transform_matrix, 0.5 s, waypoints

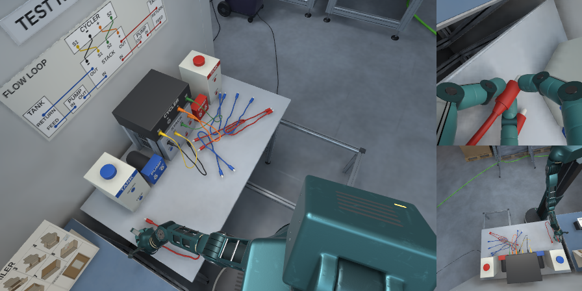R 123 587 864, 20 78 -59, 91 7 40, 14, tips 0 -13 150, 17 10 151, -11 7 150. Base. Camera -9 102 2055, 47 18 -86, 26 -96 -6
matrix: -0.359 0.912 0.196 0.123 0.616 0.074 0.784 0.587 0.701 0.403 -0.589 0.864; gripper: 0.014; thumb: 0.000 -0.013 0.150; index: 0.017 0.010 0.151; middle: -0.011 0.007 0.150
base: 0.000 0.000 0.000

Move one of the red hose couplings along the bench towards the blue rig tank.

matrix: -0.351 0.914 0.205 0.124 0.621 0.063 0.781 0.591 0.701 0.402 -0.589 0.864; gripper: 0.000; thumb: -0.001 -0.001 0.144; index: 0.004 0.002 0.144; middle: 0.000 -0.006 0.142
